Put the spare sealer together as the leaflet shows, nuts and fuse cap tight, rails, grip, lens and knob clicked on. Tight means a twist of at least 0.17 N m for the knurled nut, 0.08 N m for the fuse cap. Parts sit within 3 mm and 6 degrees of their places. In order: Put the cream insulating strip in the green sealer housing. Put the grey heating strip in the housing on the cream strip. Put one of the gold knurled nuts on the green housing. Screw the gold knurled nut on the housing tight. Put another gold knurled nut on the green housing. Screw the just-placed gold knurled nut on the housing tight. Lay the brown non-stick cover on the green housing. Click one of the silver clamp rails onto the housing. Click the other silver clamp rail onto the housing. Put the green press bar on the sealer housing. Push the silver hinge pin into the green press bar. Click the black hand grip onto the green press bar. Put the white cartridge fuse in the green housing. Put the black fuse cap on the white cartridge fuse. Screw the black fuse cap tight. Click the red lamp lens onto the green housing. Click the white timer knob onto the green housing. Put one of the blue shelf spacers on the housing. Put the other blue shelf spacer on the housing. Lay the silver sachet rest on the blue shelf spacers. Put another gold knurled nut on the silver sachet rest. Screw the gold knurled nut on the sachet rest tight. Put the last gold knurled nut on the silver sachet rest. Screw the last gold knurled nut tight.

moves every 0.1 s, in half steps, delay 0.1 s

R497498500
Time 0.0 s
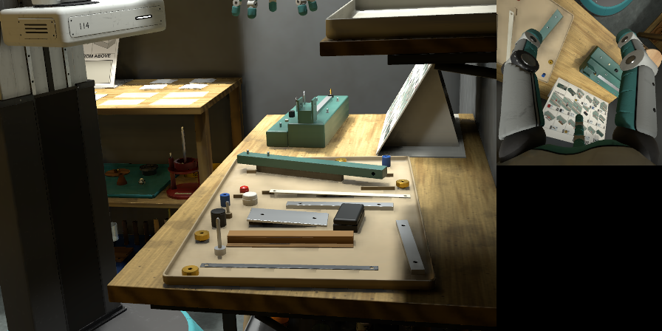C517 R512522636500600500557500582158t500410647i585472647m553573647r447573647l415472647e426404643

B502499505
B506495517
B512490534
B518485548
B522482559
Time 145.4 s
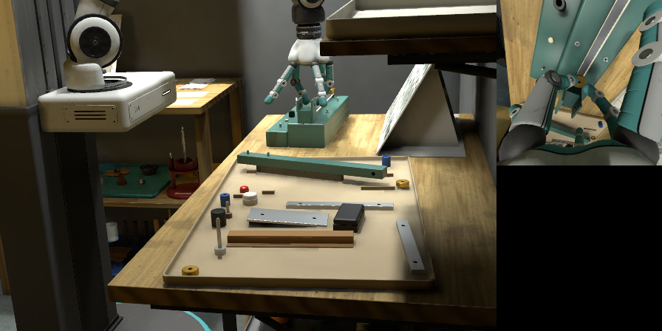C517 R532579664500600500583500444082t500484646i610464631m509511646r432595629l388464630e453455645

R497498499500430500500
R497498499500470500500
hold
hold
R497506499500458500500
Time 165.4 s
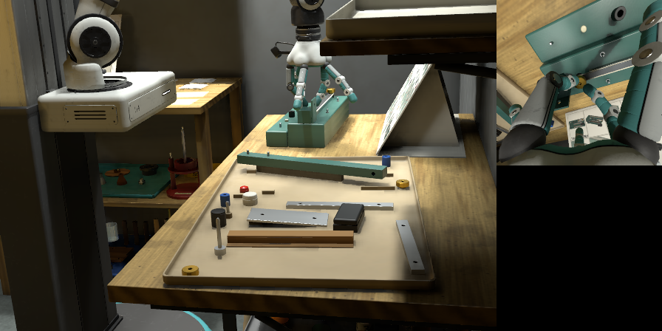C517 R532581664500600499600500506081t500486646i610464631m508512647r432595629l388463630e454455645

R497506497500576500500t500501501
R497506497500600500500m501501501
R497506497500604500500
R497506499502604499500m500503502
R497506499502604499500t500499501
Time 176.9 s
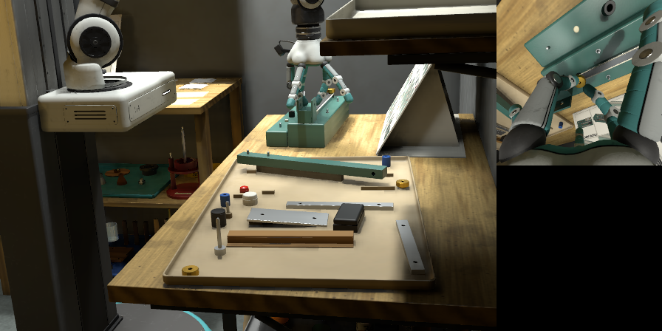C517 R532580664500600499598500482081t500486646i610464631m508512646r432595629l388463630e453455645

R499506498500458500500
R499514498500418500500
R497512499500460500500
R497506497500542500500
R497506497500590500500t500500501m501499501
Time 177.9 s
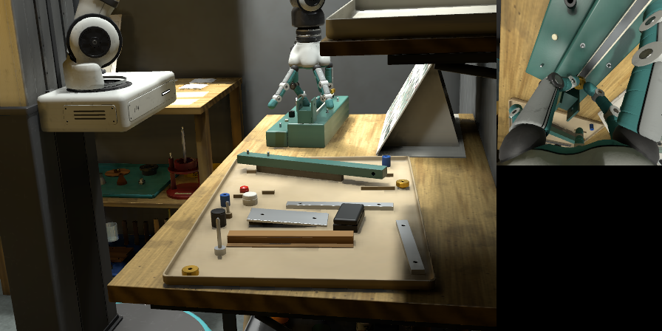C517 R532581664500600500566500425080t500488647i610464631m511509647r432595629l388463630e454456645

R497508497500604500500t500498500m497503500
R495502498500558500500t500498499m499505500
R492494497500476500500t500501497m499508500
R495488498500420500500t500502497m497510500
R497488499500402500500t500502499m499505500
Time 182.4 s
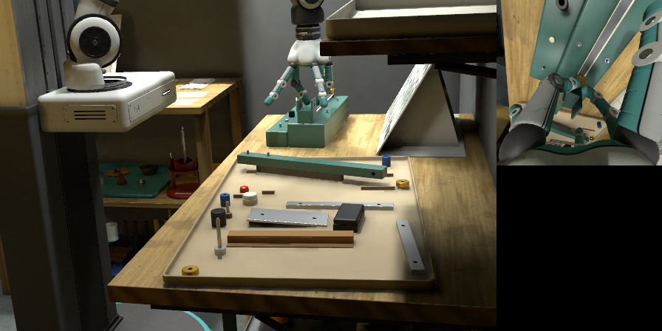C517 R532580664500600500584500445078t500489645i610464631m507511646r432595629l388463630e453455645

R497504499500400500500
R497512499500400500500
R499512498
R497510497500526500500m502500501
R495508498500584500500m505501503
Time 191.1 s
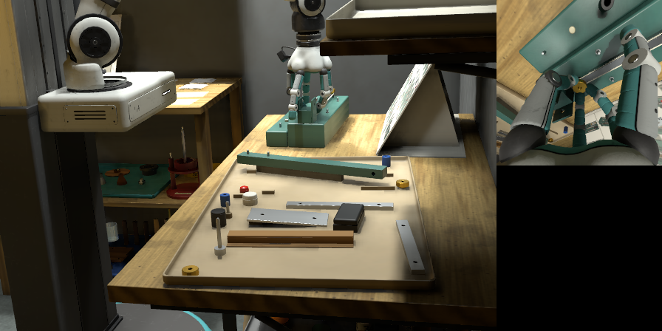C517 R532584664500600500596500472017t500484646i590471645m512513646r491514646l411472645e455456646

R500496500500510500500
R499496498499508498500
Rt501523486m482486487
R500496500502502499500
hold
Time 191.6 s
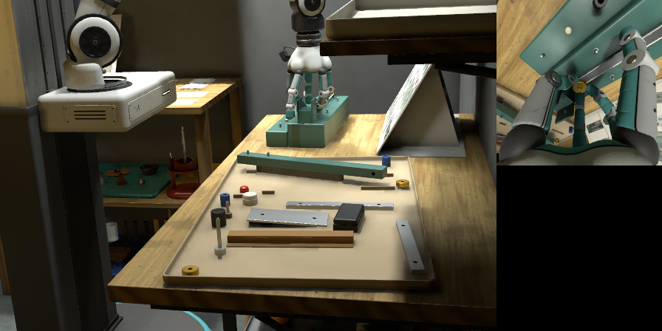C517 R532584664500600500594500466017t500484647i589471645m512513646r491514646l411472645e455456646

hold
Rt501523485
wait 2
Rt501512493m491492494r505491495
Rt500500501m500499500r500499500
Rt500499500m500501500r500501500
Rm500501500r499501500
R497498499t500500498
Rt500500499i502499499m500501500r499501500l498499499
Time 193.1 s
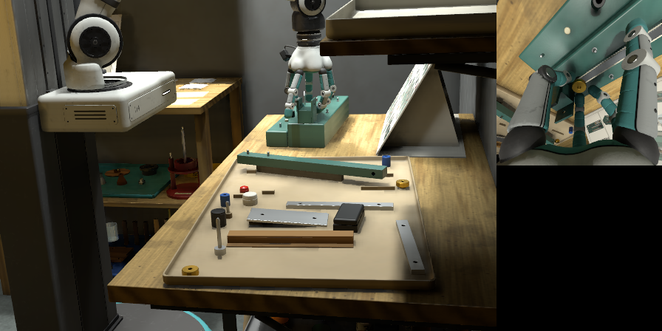C517 R532583664500600500594500466033t500475646i599468640m515520646r487520646l401468640e455456646

Rl492497493
Ri504499496l494498495
hold
Ri504499496
R497498499500490500500
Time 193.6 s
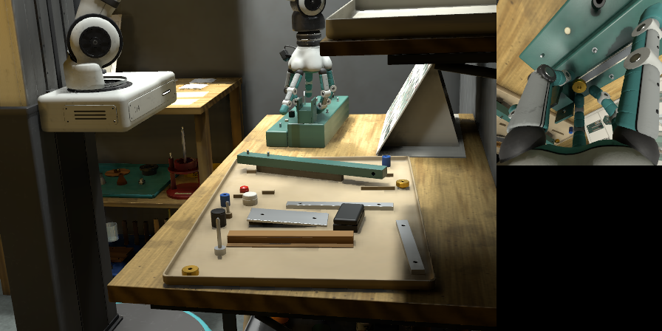C517 R532583664500600500594500466034t500475646i608465633m515520647r485520646l387464629e455456646

R497498499500470500500
R497498499500448500500
R499498498499430498500
R499498498499430498500
R497498499500444500500i504499497
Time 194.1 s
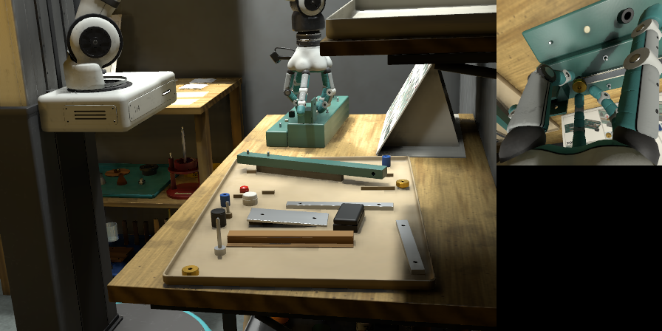C517 R532583664501600500599499515034t500475646i608465634m515520647r485520646l387464629e455456646

R497498499500464500500
R499498498500484500500
Ri503499497
hold
hold
Rt500503500m497497500r502498500
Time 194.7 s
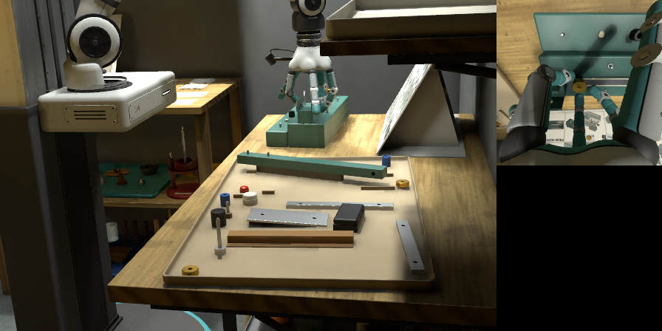C517 R532583664500600500595500531034t500475646i612464630m515520647r485520646l387464630e455456646

Rt500505500m497496500r502496500
Rm497496500r503496500
Rt500505500m497495500r503496500
Rt500505500m497496500r503496500
Rt500505500m496495500r503496500
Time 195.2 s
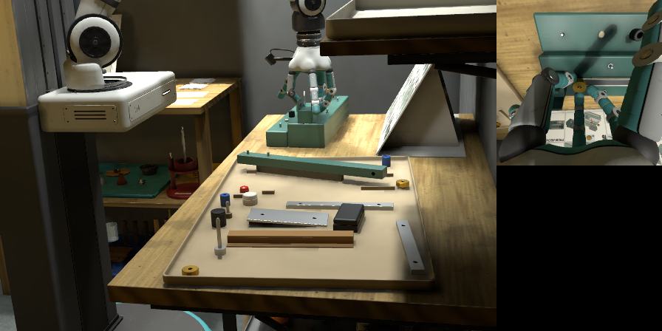C517 R532583664500600500595500531023t500481647i613464629m512516647r489516647l387464630e455456646

Rt500499500m499499499r503496500
Rt500501499m498498499r500499500
R497500499t500511494i498500502m494491494r505494495l501500501
Rt500520489i494502505m489485490r509488491l504501503
Rt500525485m486481486r512483487l507502506
Rt500518490i494502505m490485490r508488492
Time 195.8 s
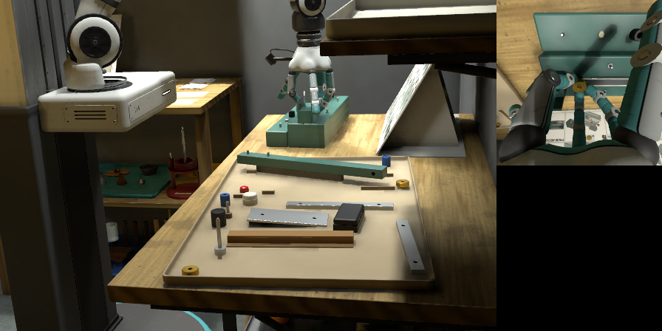C517 R532584664500600500595500531018t500483646i610465632m510515647r491514646l390464632e455456646

Rt500516491i494502505m491485491l506502505
Rt500518489i494502505m490483489r508487491l506502505
Rt500516491i494502504m492485491r507488493l506502505
Ri494502504l506502504
Ri494502504l503501502
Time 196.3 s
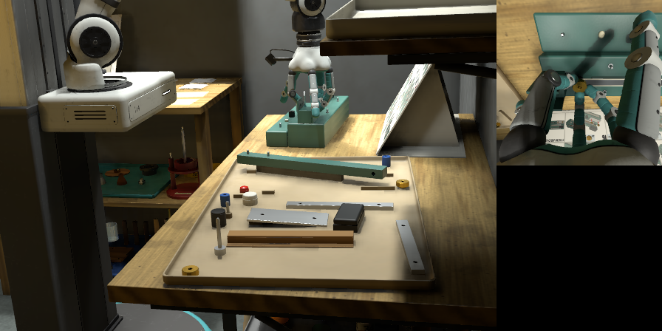C517 R532584664500600500595500531018t500483646i602467638m510515647r491513646l397467638e455456646

R498498501500506500500i493502504
R498498501500518500500l503501501
R497498499500528500500t500518490m491484491r508487492
R498498501500532500500t500520488i497501502m489483489r508485490l503501502
R498498501500534500500t500522486i497501502m487482487r508483489l505502503
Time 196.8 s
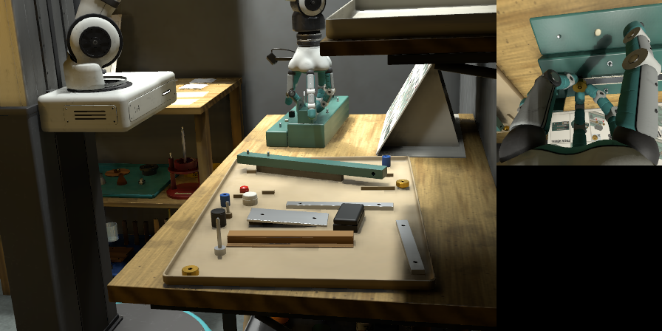C517 R532584664500600500598500520018t500483647i593470643m511514647r492514646l404469642e455456646

R498498501502534499500t500523485i497501501m485482486r508482488l505502503
R498498501502532499500i499500500r507481488l503501501
R497498499500528500500m486484487l502500501
R497498497500524500500t500521487i499500500m488487490r505482489l502500501
R497498497500522500500t500517490i498501501m489490492r503483491l503501501
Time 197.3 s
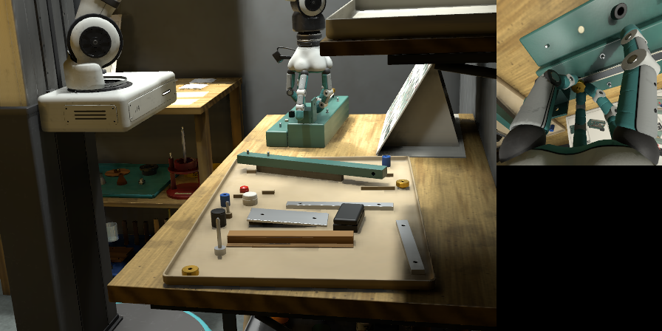C517 R532584664500600500600500491017t500483646i591471645m511511646r493515646l408470644e455456646

R497496497500520500500t500520488m487489491r503481490l502501500
R497496497500518500500t501522486m485488489r504479488
R497498497499516498500t501523485m484487488r504477487
R497498497499516498500t501523485
R497496499500512500500t501523485m483488488r503477487l500500501
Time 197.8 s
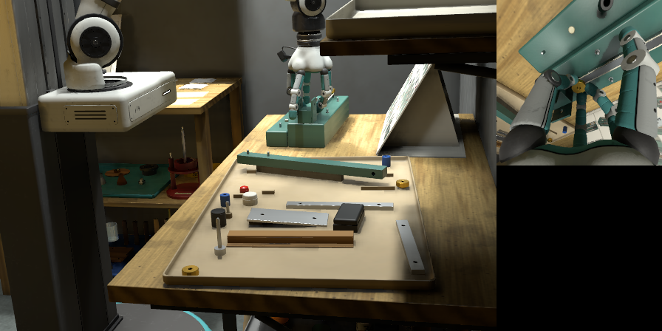C517 R532584664500600500596500472017t500483646i589471645m512510646r494516646l411471645e455456646

R497496497500510500500t501522485m482489488r503476487
hold
R499498496500504500500
Rt501522486m481490489r502475487
Rt501522486
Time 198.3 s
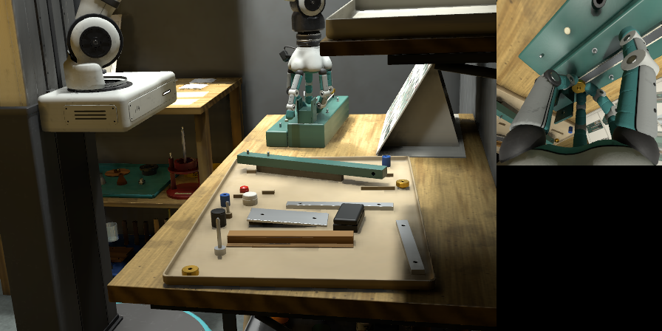C517 R532584664500600500594500466017t500483646i589471645m512510646r493516646l411471645e455456646

Rt501522486m481491489
Rt501522486m480490488r508480487
Rt501522486r509481487
Rt501522486m480491488
Rt501522486m479491488r510481487
Rt501522486
Rt501522486m479491488
Rt501522486m479491488
Rt501522486m479491488r511482487
Rt501522486m479491488
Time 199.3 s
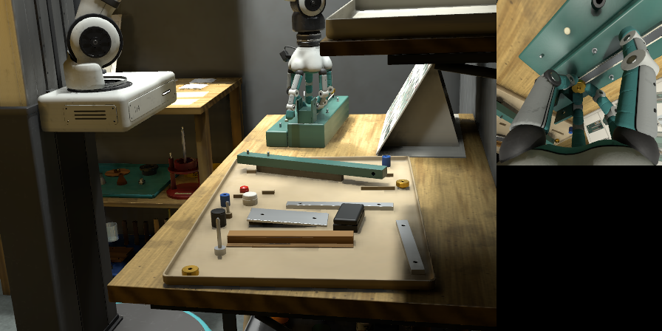C517 R532584664500600500594500466017t500483646i589471645m511512647r488512646l411471646e455456646

Rt501522486
Rt501522486m479491488r512482487
Rt501522486
Rt501522486
Rt501522486
Rt501511494m491493495r506490494
Rt500501500m500499500r500499500
Rt500499500m501500500r499500500
R497498499m500501500r499501500
R497498499t500500499m499502499
Rt500500499r499501499
Rt500496499i502499499m501505499r497504499l498499499
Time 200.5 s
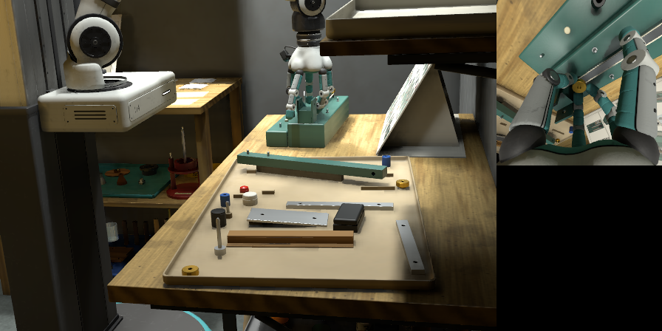C517 R532584664500600500594500466022t500481647i589471645m513514647r488514646l411471646e455456646

Rt500493500i512496493m503508499r496507500l488496493
Rt500493500i516495490m503507500r496508501l487496492
Rt500497500i516495490m502503500l487496492
Ri512496492r500502501l488496491
Rt500501500i509497493r501499500l489496491
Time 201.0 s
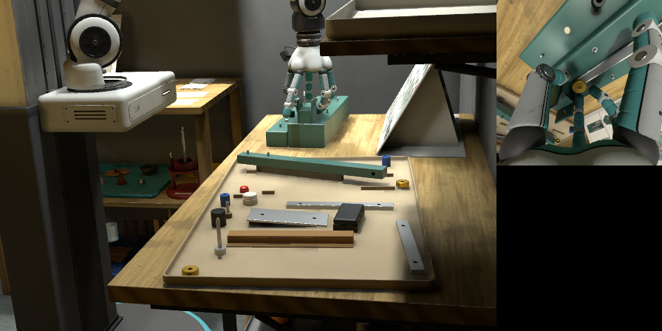C517 R532584664500600500594500466036t500474646i606466635m515521646r484522647l396466637e455456646

Ri506498495l492497493
Ri503499497
Ri503499497l497499498
R497498499500488500500
R497498499500468500500i503499497
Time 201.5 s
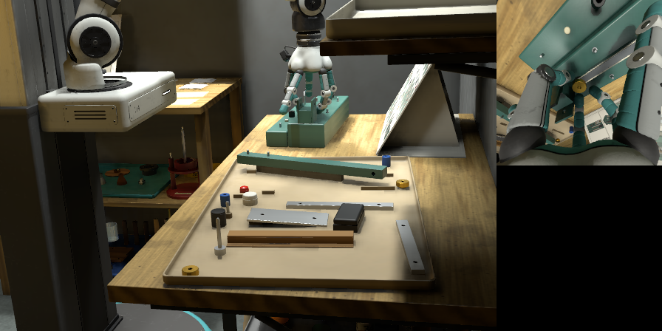C517 R532584664500600500594500467035t500475646i610464631m515520646r485521646l387463629e455456646

R497498499500448500500
R497498499500432500500
R498498501500430500500
R498498501500442500500
R497498499500464500500
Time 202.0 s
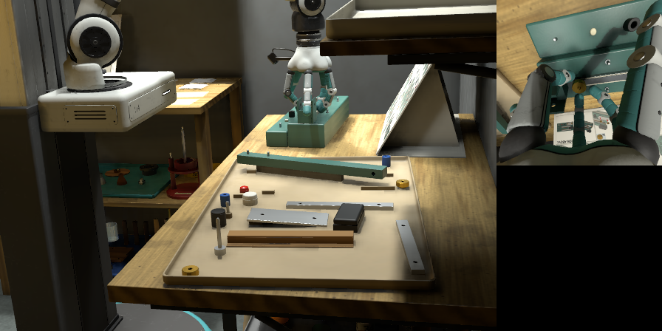C517 R532584664500600499597500524035t500475646i611464631m515520646r485520646l389464631e455456646

R497498499502486499500
hold
R499498498500500500500
hold
R497498499t500502500i501499498m498498500r502498500
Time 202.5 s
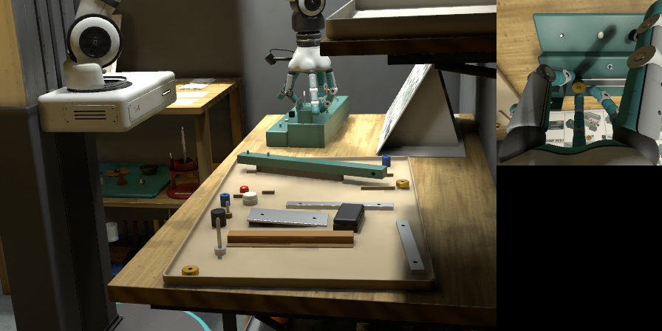C517 R532584664500600500595500531035t500475646i611464631m515520646r485520646l389464631e455456646

Rt500504500m497497500r503496500
Rm497497500
Rt500504500m497496500r503496500
Rt500504500m498496500r503496500
Rt500504500m498496500r503496500
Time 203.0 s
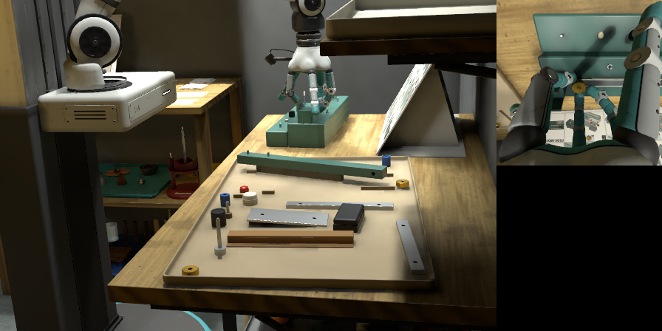C517 R532584664500600500595500531025t500479646i609464633m512517646r488516647l389464631e455456646

Rt500504500m497496500r503496500
Rt500500499m499499499r501499499
Rt500509495i503499498m495494495r505493495l500500499
Rt500517490i500501500m491487491r510487490l503501502
Rt500522486i497501503m488484488r513483487l506502505
Ri494502505r512483488l506502505
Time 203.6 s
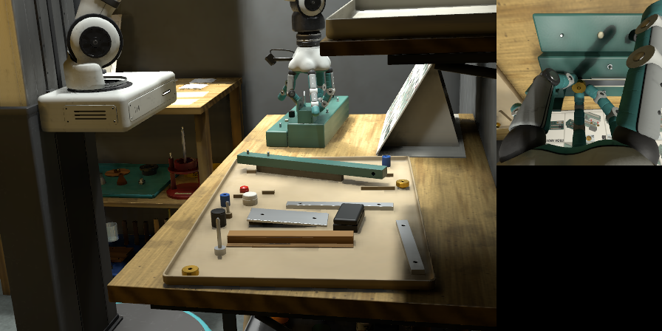C517 R532584664500600500595500531019t500483646i609465633m511514646r490514646l393465634e455456646

Rt500520487i494502505l504501503
Ri494502505l502501502
Ri494502504m487485489
hold
hold
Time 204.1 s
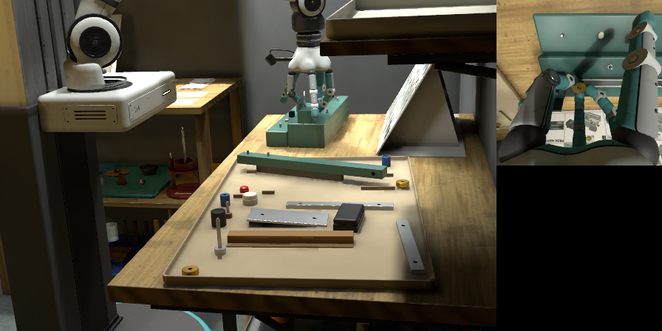C517 R532584664500600500595500531018t500483645i599468640m511514646r490514646l400467640e455456646

Ri496501502l501500500
Ri495502503l501500501
R497494499l502501501
Ri496502502l504501502
Rl503501502
Ri497501501l504501502
Ri497501501l504501502
R497496499500502500500l502501501
R497496499500512500500i498500501l503501501
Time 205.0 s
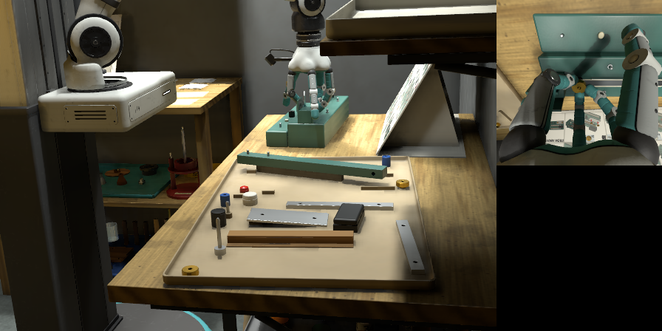C517 R532584664500600500595500531018t500483645i591471644m511514646r490514646l406469643e455456646

R498494501500522500500
R498494501500530500500
R498496501500534500500m486485488l503501501
R498496501500534500500
R498496501500532500500m485486488r508481488
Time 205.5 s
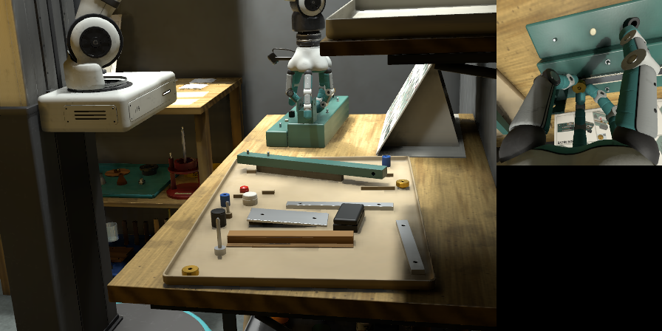C517 R532584664500600500600500507018t500483645i589471645m512513646r492515646l410471644e455456646

R499496498500530500500t500517490m486489490r507482489
R499496496502526499500t500515491i499500500m488492492r506483490l501500501
R497496497502524499500t500514492m489493493r505483491
R497496497500522500500t501516490m488491492r505481489
R497496497500518500500t501518489i501500500m487490491r505478488
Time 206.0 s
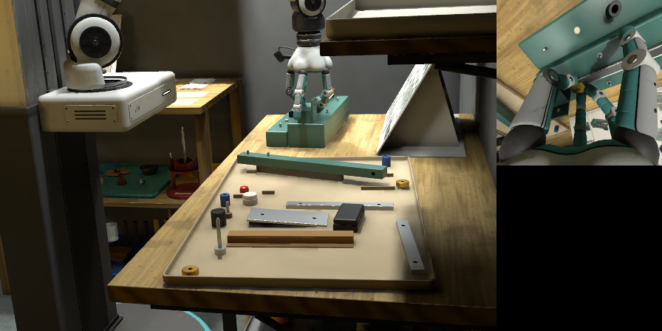C517 R532584665500600500598500482017t500483645i588471645m510512645r493516646l411471645e455456646

R497496497500516500500t501519488m486489490r505477487
R497496497500516500500t501519488m486490490
R497496497500514500500t501519488r504476487l499500500
R496496495500510500500
R496496495500508500500t501519488r503475486
